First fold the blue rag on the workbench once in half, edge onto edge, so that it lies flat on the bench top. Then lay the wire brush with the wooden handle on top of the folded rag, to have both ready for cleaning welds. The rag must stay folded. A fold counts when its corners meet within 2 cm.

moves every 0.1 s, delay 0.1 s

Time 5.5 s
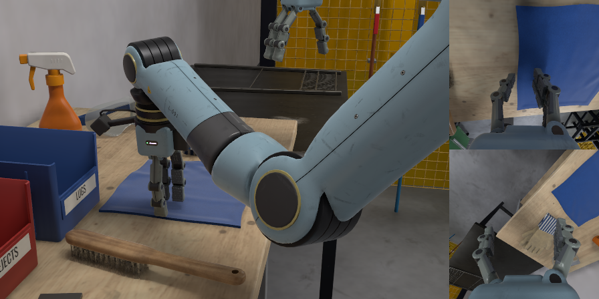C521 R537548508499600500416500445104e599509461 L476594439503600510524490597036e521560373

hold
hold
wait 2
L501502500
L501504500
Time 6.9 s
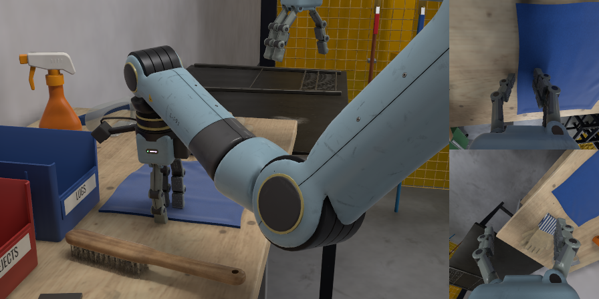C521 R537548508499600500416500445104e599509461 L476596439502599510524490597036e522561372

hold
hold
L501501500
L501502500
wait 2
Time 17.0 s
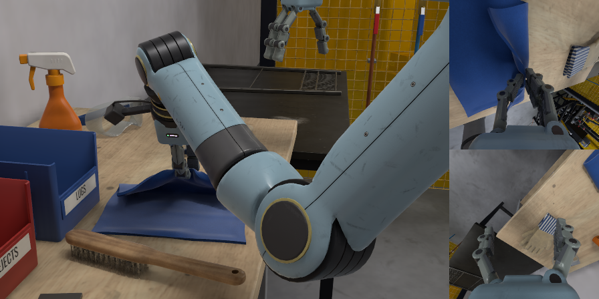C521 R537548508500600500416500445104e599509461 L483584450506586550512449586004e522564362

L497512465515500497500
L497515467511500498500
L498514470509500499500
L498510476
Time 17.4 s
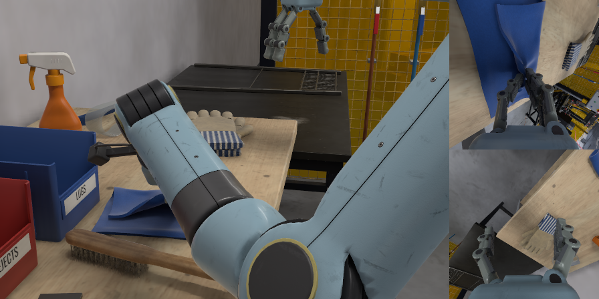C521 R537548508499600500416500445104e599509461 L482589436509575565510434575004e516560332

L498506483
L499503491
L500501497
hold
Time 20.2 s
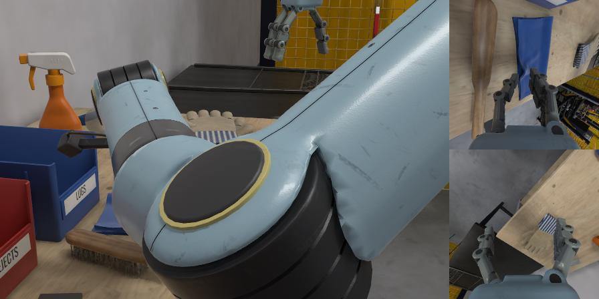C521 R537548508499600500416500445104e599509461 L475581415499584555520447582022e503534308

L486494478480503516500
L487498479480503516500
L488501480481503515500
L490501483483503513500
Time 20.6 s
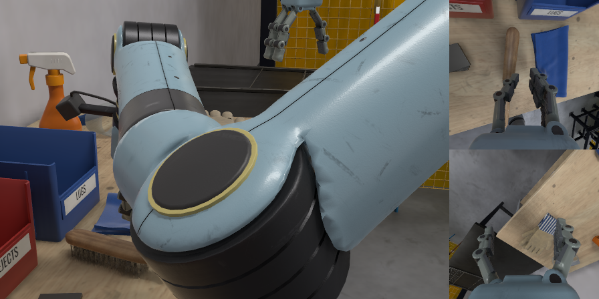C521 R537548508500600500416500445104e599509461 L470578405481593531533477591022e502536312

L492502487487502510500
L495501492492501507500
L498501496
hold
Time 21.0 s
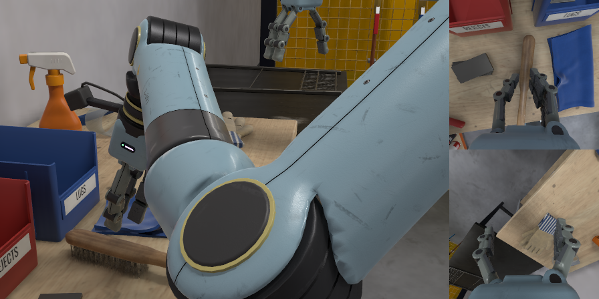C521 R537548508499600500416500445104e599509461 L466579400468594515538498592022e505544317

hold
hold
L504501507500497498500
L509504515500494496500
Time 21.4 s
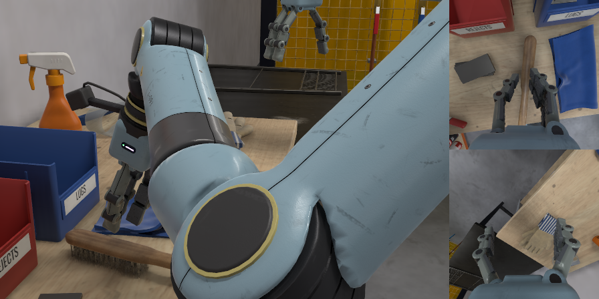C521 R537548508499600500416500445104e599509461 L466579400467593514538500593022e506545317

L516507526501490494500
L521510534501488491500
L523514537501487489500
L522518535500488489500
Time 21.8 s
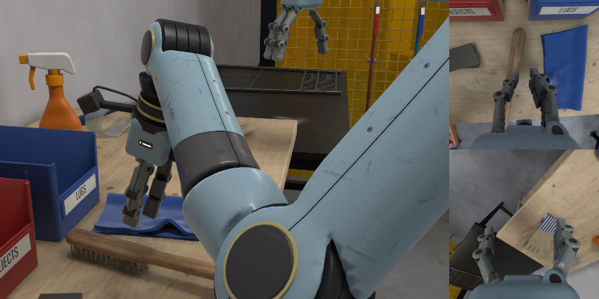C521 R537548508499600500416500445104e599509461 L471582409474596512526495596022e513558334

L516522524499492490500
L510524513499497491500
L504522504500500493500
L502516501500500495500
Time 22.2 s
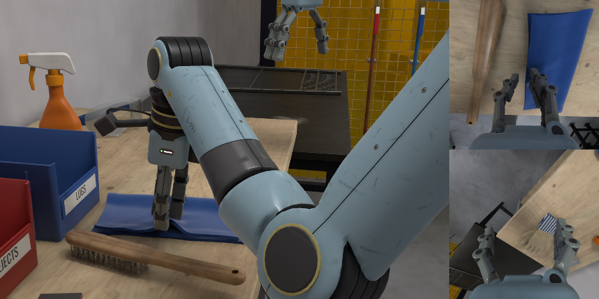C521 R537548508499600500416500445104e599509461 L478591420488599508514494599022e522565351

L500500499500500500500
L498484498501500505500
L494470493502502510500
L490465488501504513500
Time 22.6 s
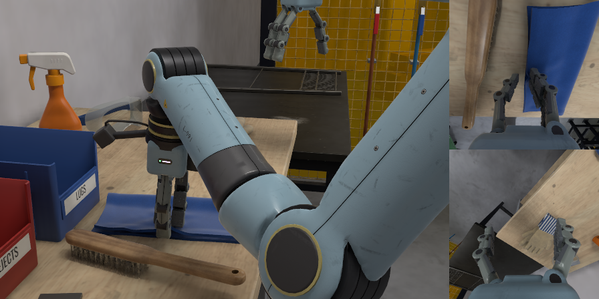C521 R537548508500600500416500445104e599509461 L478592420489599508514493599022e522565350

L484472481500509512500
L479484475499514510500
L477492471499516508500
L478494471499515507500
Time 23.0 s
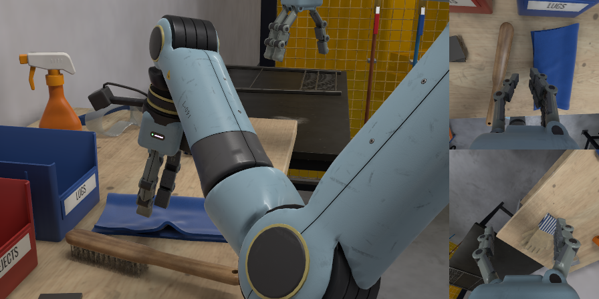C521 R537548508499600500416500445104e599509461 L472581413474596511526496596022e515561340

L483496477499512506500
L489497485500508504500
L495498493500504502500
hold
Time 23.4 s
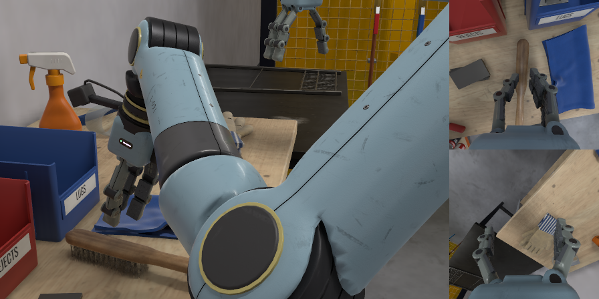C521 R537548508499600500416500445104e599509461 L465579403468593516543500590022e507549322

hold
L501508500500500500538
L502517499
L502525499
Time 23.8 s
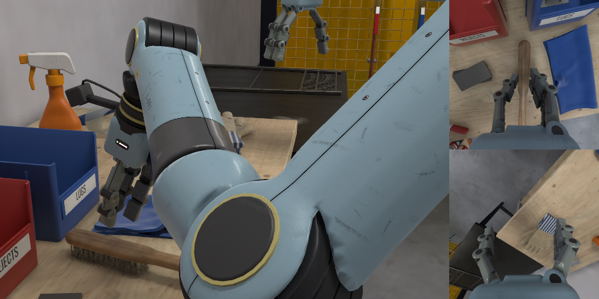C521 R537548508499600500416500445104e599509461 L464580403467593516544500590025e507548321

L501526499
L502524499
L501520500
L500511500
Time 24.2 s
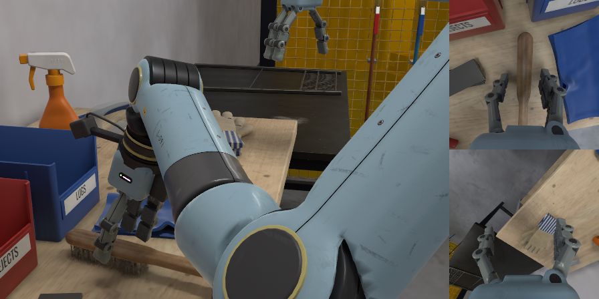C521 R537548508499600500416500445104e599509461 L465590403468593516544500590060e512554321

L501504500
hold
hold
hold
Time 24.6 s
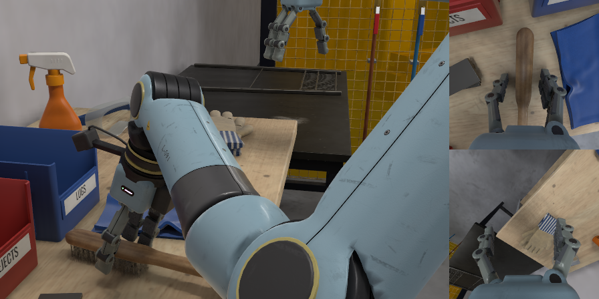C521 R537548508499600500416500445104e599509461 L465594403468593516544500590060e514555321

hold
L500500500500500500460
L500499500500500500460
L500499500500500500460
L500499499500500500468
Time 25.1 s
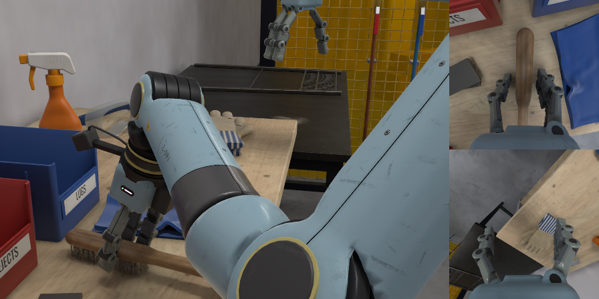C521 R537548508499600500416500445104e599509461 L465593403468593516544500590044e514555321

hold
L501500500
hold
hold
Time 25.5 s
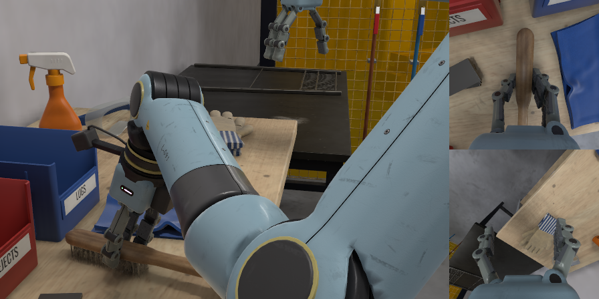C521 R537548508499600500416500445104e599509461 L465593403468593516544500590029e514555321

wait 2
L500492501
L501484503500499500500
L503476509500497500500
L506474516500495500500
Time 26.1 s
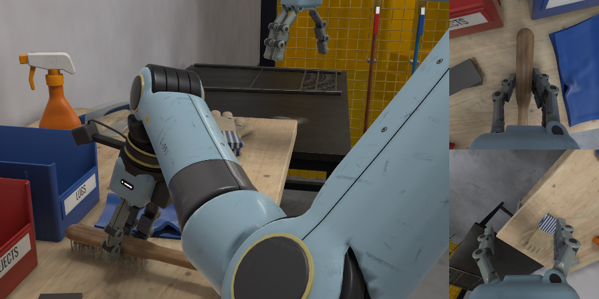C521 R537548508500600500416500445104e599509461 L465591403468593516544500590029e513554322

L510478528500491500500
L514486539500488500500
L517493545499486500500
L517497546499486501500
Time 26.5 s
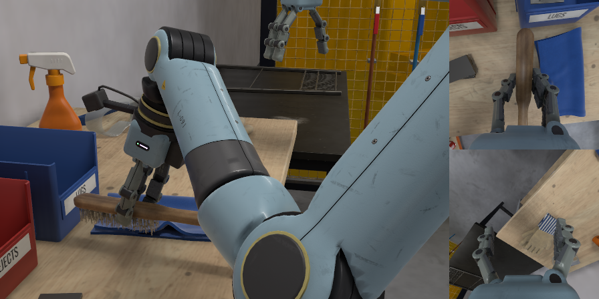C521 R537548507500600500416500445104e599509461 L468582413467593512533499594029e517562340

L516503541500487501500
L514509533500490500500
L509514521500494500500
L505514510
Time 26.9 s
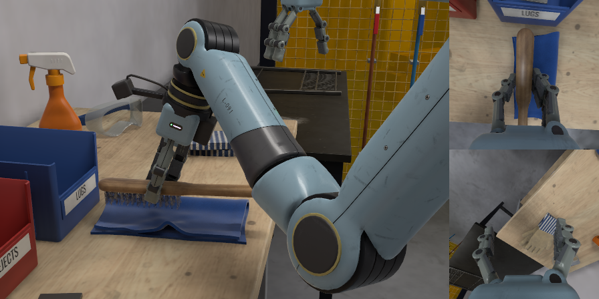C521 R537548508499600500416500445104e599509461 L475583430465594505516500599029e531568366

L502509503
hold
L500500500500499500500
hold
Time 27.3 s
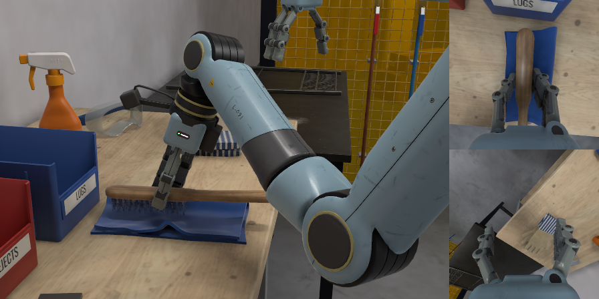C521 R537548508499600500416500445104e599509461 L476588433465593505514500599029e535569369

hold
hold
L501501499
L501504499
L501506500
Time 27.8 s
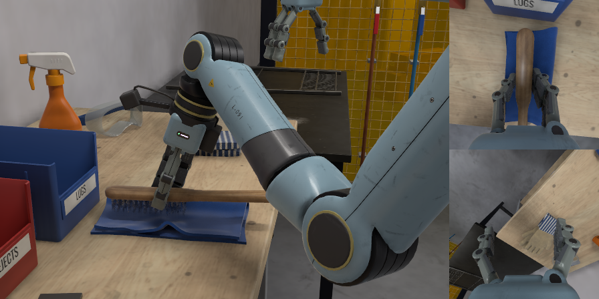C521 R537548508499600500416500445104e599509461 L476588433465593504513500599029e535569369

L500505500
L500505500
L501505499
L501505499
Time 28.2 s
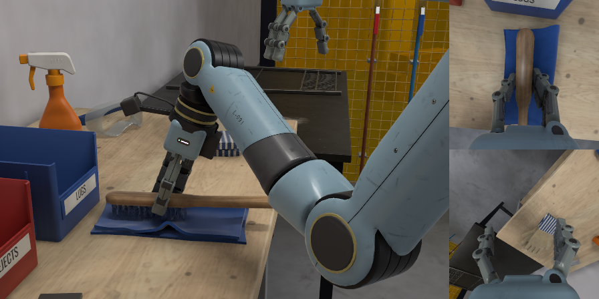C521 R537548508499600500416500445104e599509461 L476590433465593504513500599029e535569368

L501505499
L500498500
L500498499
hold
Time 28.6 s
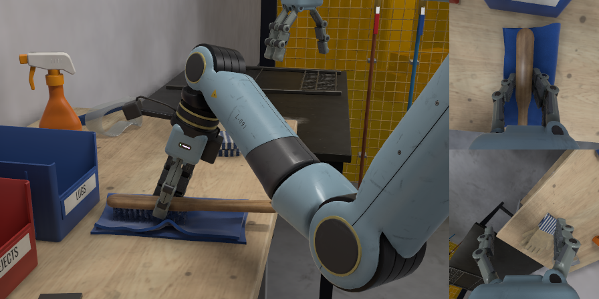C521 R537548508499600500416500445104e599509461 L476591433464593505513500599029e536570368

hold
hold
hold
L500500500500500500523
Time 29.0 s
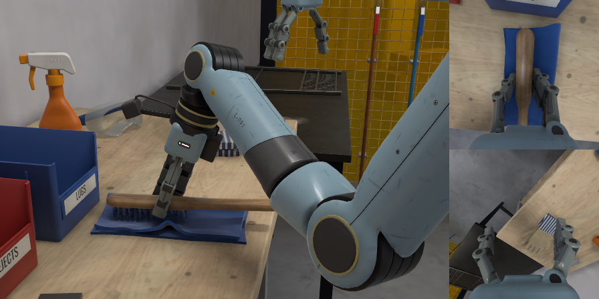C521 R537548508499600500416500445104e599509461 L476591433465593504513500599029e536569368

hold
hold
hold
hold
